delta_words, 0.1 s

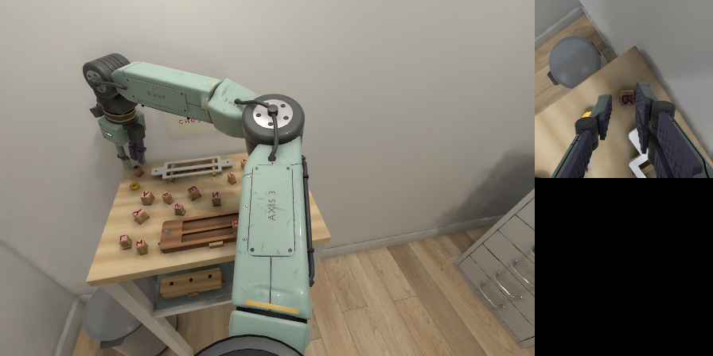R -372 414 516, -24 97 10, 39 0 92, 25. Base. Camera 475, 0 68 73, 100 0 0

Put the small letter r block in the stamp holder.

R down 3 away 2 ccw 1 B500500500
